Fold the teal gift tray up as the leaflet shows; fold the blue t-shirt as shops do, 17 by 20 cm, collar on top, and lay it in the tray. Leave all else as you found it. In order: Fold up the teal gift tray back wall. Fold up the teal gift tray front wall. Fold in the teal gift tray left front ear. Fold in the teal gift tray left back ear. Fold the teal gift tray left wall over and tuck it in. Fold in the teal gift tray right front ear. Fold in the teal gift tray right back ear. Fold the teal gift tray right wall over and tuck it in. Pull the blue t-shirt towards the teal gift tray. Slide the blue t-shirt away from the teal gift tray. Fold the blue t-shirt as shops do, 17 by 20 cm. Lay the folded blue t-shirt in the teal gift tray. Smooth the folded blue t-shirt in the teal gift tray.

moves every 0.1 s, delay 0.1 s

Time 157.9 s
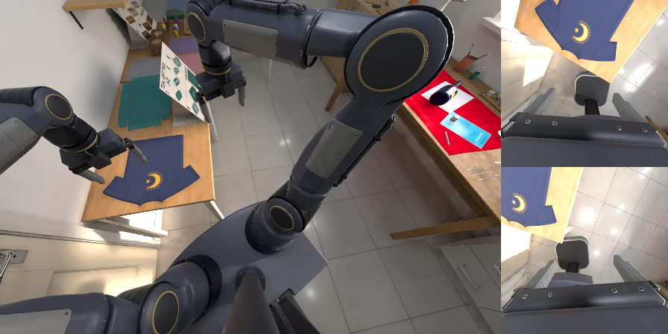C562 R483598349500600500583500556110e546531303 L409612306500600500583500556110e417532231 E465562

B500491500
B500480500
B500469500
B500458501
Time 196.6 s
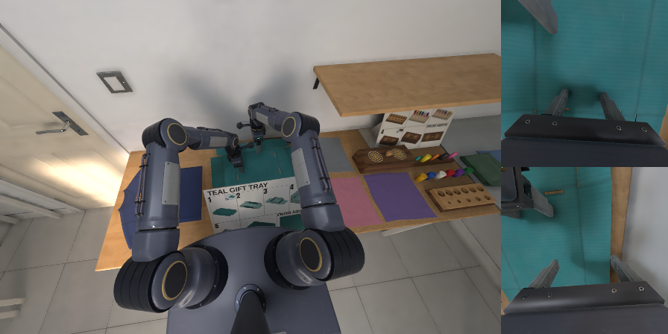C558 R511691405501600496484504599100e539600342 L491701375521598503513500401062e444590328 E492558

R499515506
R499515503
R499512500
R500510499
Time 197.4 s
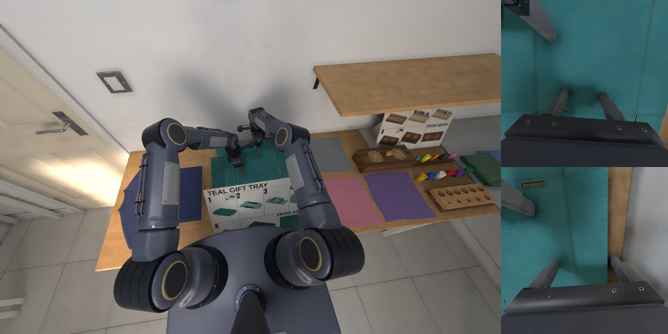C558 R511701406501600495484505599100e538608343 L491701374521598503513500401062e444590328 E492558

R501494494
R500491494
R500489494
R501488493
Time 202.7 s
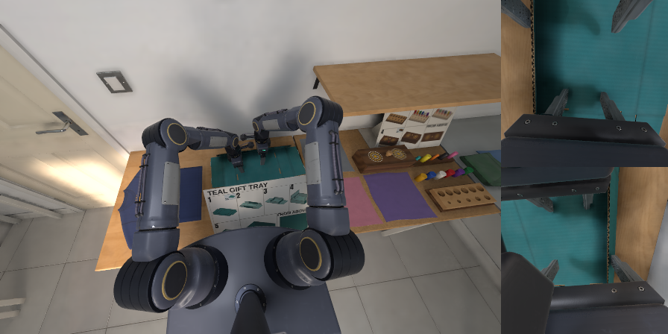C558 R516691385500600497485503599101e548580337 L491701375521598503513500401061e444590328 E492558

hold
R500503496
R500505494
R500506492 L500506498500500500500
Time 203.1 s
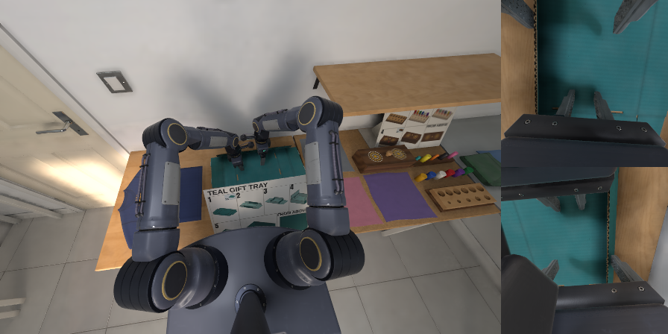C558 R516691384500600497485503599101e548580337 L491701375521598503514500401032e444590328 E492558

R501507492
R501509492
R502510492
R502509493
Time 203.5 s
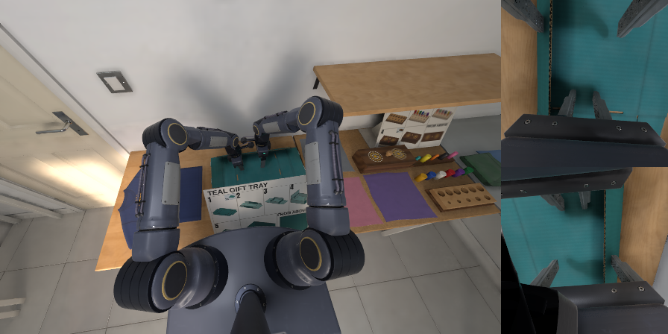C558 R516694382500600497485503599100e549580337 L491701375521598503513500401032e444590328 E492558

hold
R501506495
hold
hold
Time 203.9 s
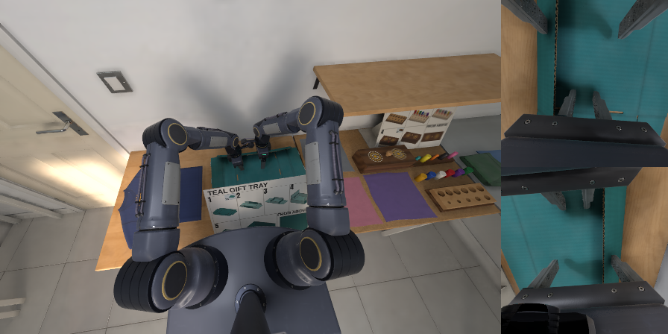C558 R516694381500600498484502599101e549580337 L491701375521598503513500401032e444590328 E492558

hold
hold
hold
hold
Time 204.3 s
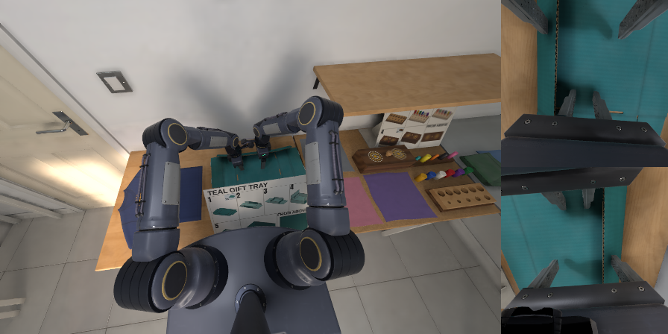C558 R516695381500600498484502599101e549580337 L491701375521598503513500401032e444590328 E492558

hold
R501497501
R501490505
R500487510
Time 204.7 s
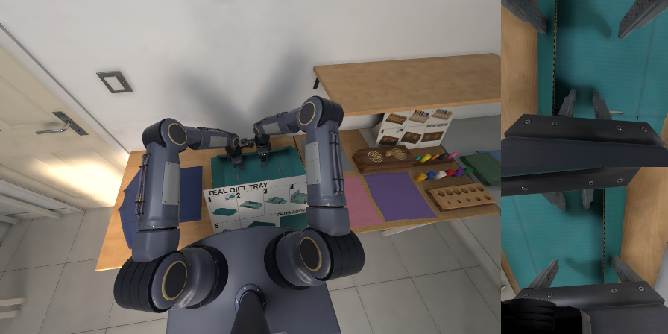C558 R516693382500600497484503599100e549580337 L491701375521598503513500401032e444590328 E492558

R498489512
R497492514
R496495516
R495498520
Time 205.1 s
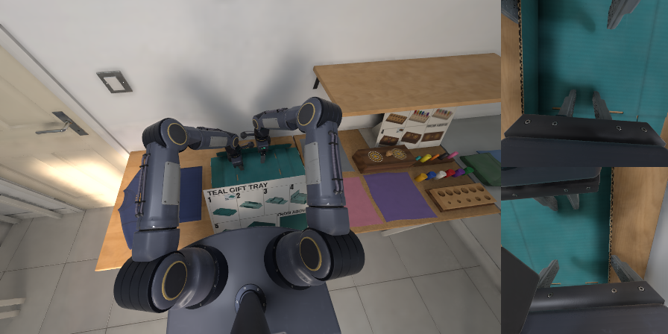C558 R516689389501600496485504599100e548583338 L491701375520598503513500401032e444590328 E492558

R495501523
R496503522
R497504519
R498502510
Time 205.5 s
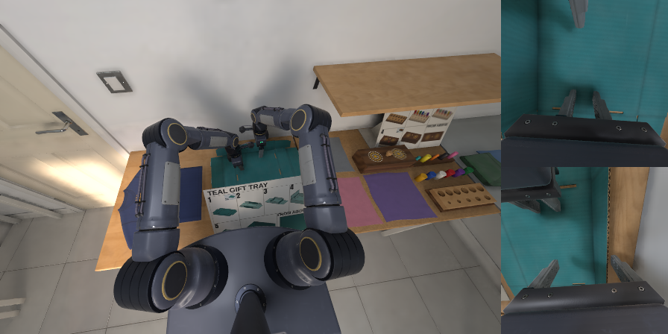C558 R514690398501600495484505599100e545591341 L491701375520598503513500401032e444590328 E492558

hold
hold
hold
R502497491500501500500 L500507498500500500490
R504495482 L500508498
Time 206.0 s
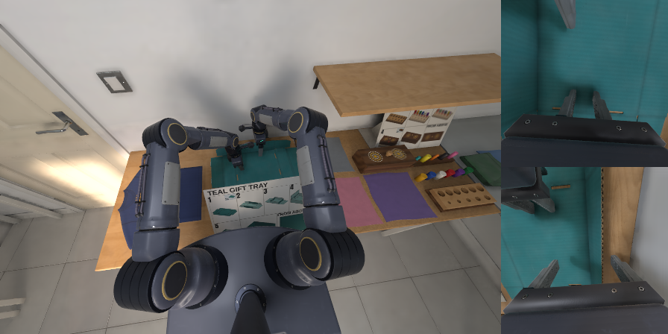C558 R514691398501600496485505599100e545591341 L491701375520598503513500401032e444590328 E492558

R504494477
R504494478
R503497480500500500500
R499501506 L500499500
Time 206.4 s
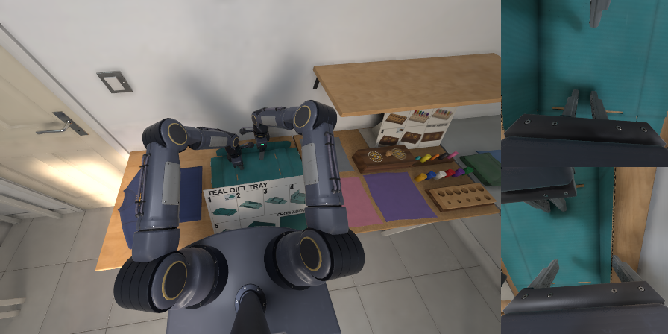C558 R515688390501600496485504599100e548582338 L491701374520598503513500401023e444590328 E492558

hold
L500500500500500500503
hold
hold
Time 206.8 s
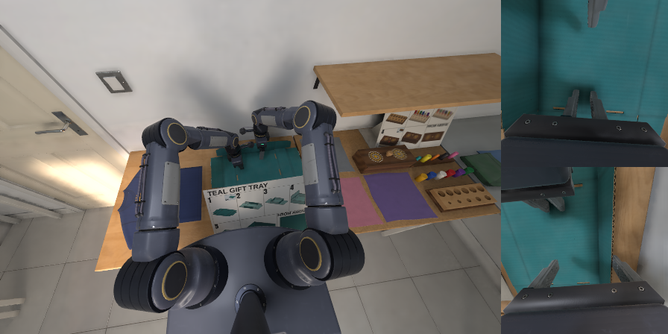C558 R515689392501600495485505599100e547585338 L490701374520598502513500401022e444589327 E492558

hold
hold
R500499496 L500501500
R500498493 L500502500
R500498492 L500504500501500500503
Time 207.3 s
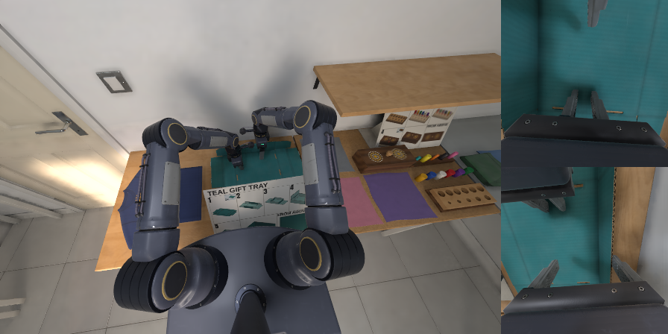C558 R515689391501600496486504599100e547584338 L490701374520598502513500401025e444590327 E492558

R500499492 L500505500501500500503
R501499488 L500505500500500500503
R502500484 L500505500500500500503
R502503484 L500505500500500499503
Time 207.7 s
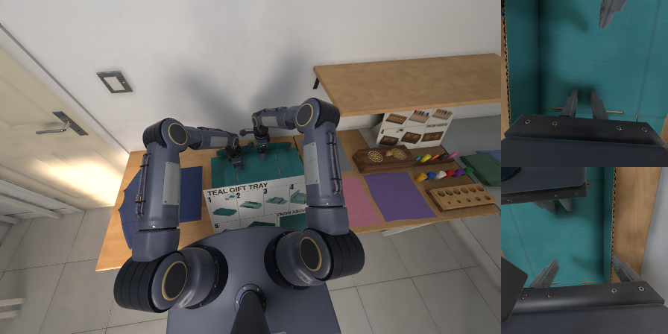C558 R515688388501600496486504599100e548581337 L491701375520598502513500401026e444590328 E492558

R502506484500500500500 L499505500500500499496
R502508485
R502510485
R502511487 L500505500501500500506
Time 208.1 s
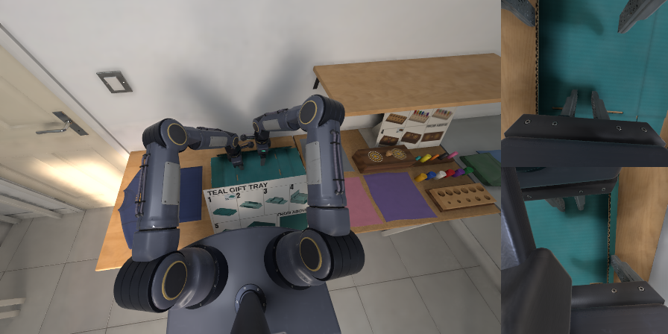C558 R516691382500600497486503599100e549578337 L490701375521598502513499401026e444590328 E492558

R502511489
R501510491
R502512491
R502514491
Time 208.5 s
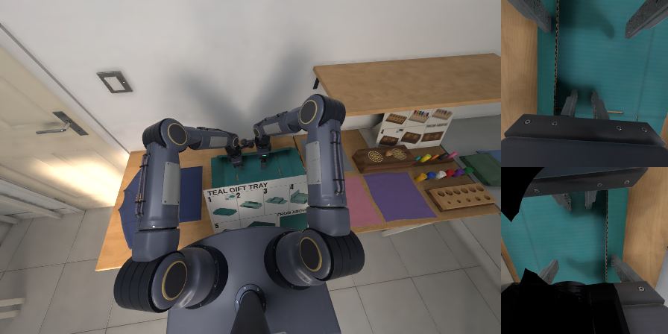C558 R516694379500600499486501599101e549578337 L491701375521598503513500401023e444590328 E492558

R502515491
R502515492
hold
hold
